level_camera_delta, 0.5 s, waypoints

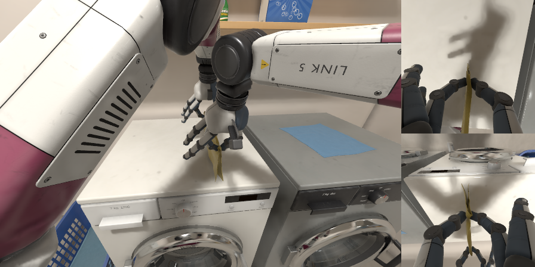R 51 229 346, -6 94 33, -99 0 -15, 1, tips 0 -12 144, 23 90 139, 0 7 145, -23 87 140. L 20 228 565, -3 97 24, 99 -1 13, 1, tips 0 12 143, 23 -88 140, 0 -7 145, -23 -88 140. Camera 1210, 0 48 88, 100 0 0

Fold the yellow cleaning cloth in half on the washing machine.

R501481503502502501499t500502499i500503497m500497499r500501499 L501482504503500502499t500499500i500500500m500501500r500500500
